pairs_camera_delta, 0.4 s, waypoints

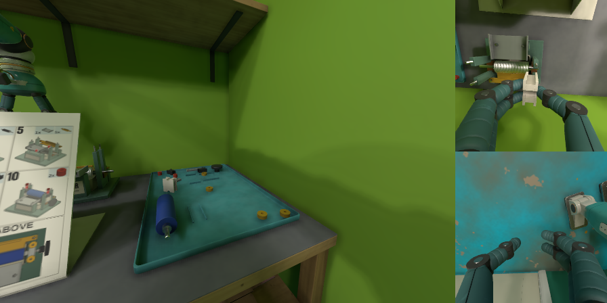R 99 776 -323, 0 98 19, -41 -17 90, 33, tips 0 -26 146, 12 24 147, -12 24 147. L -595 -79 461, 0 98 19, -91 8 -41, 15, tips 0 15 145, 12 -17 147, -12 -17 146. Base. Head 46 11. Camera 1047, 0 -98 -19

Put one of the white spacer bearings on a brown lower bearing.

R: position x=+0 y=+0 z=+0 grip=+1 thumb thumb_x=+0 thumb_y=+0 thumb_z=+0 index index_x=+0 index_y=+0 index_z=+0 middle middle_x=+0 middle_y=+0 middle_z=+0 | L: position x=-9 y=+11 z=-3 rotation rx=-0.1 ry=-0.9 rz=+0.0 grip=-14 thumb thumb_x=+0 thumb_y=-28 thumb_z=-16 index index_x=+0 index_y=+25 index_z=-11 middle middle_x=+0 middle_y=+24 middle_z=-10 | base forward=+0 left=+0 turn_left=+0.0 | head pan=+0.0 tilt=-0.1
